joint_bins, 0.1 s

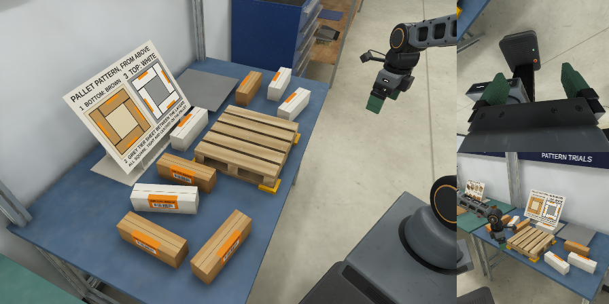R joints 35 4 115 0 61 -35, 365 -213 297, 0 0 -100, 0 -100 0, 94. Torso joints 524. Base. Camera 126 603 791, 53 -47 -70, -66 -75 0

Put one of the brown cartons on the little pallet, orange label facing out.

128 128 128 128 128 128 222 128 128 128 128
